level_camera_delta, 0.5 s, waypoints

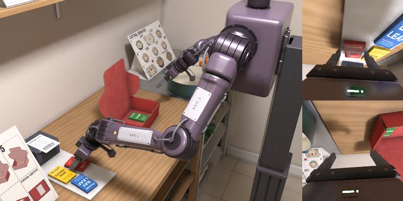R 72 739 1532, -61 74 27, -39 0 -92, 110. L -279 851 1018, -51 84 19, -35 0 -94, 75. Base. Camera 885, 1 49 87, 100 -2 0

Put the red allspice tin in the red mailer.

R500500500 L500507500500500500475 B500500500
